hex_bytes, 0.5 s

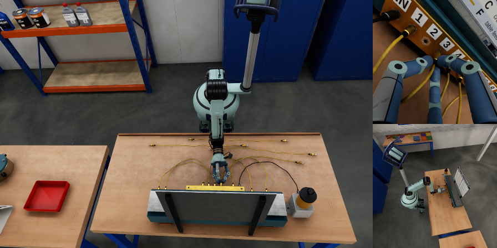R 64 1251 600, 0 16 -99, -98 -21 -4, 10, tips 0 -12 146, 11 6 147, -12 7 147. Base. Camera 1310, -8 78 62, 100 10 0

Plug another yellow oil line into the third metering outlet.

81780F847800800800F7980082C7FB7E07EA7FA8267E77F5800800800
